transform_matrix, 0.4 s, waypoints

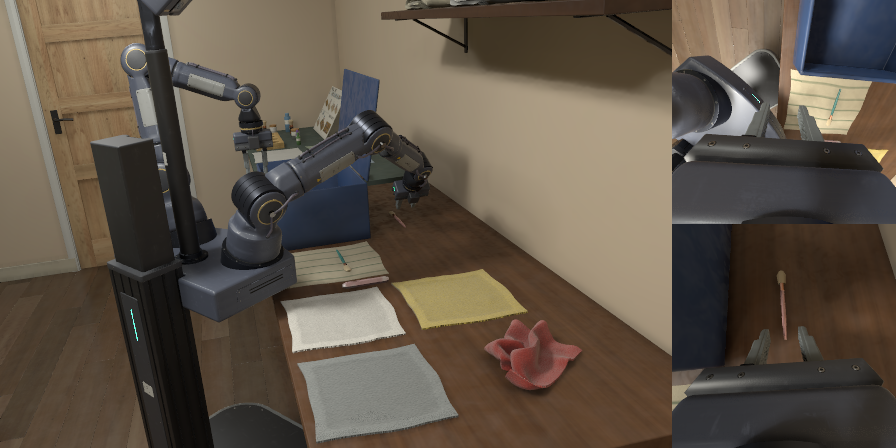R 710 -165 90, 39 54 -75, 81 -59 0, 40. L 282 63 282, 0 0 -100, 80 -60 0, 40. Base. Camera -830 -1298 711, 68 65 -33, 66 -74 -8
right matrix: 0.442 0.806 0.394 0.710 0.601 -0.592 0.537 -0.165 0.666 0.000 -0.746 0.090; gripper: 0.040
left matrix: 0.596 0.803 -0.001 0.282 0.803 -0.596 0.000 0.063 -0.001 0.000 -1.000 0.282; gripper: 0.040
base: 0.000 0.000 0.000

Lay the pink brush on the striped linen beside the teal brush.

right matrix: 0.442 0.806 0.394 0.721 0.601 -0.592 0.537 -0.149 0.666 0.000 -0.746 0.077; gripper: 0.043
left matrix: 0.596 0.803 0.000 0.282 0.803 -0.596 0.000 0.063 0.001 0.000 -1.000 0.282
